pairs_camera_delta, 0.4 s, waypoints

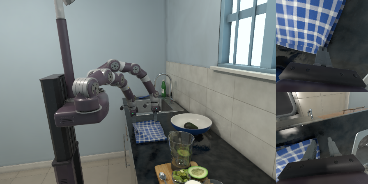R -36 239 1464, 10 85 51, -17 -49 85, 39. L 148 235 1443, 7 99 16, -10 -15 98, 2. Camera 1513, -6 -97 -24

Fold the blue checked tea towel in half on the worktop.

R: position x=-2 y=-13 z=-1 rotation rx=+0.1 ry=+0.0 rz=+0.1 | L: grip=+1
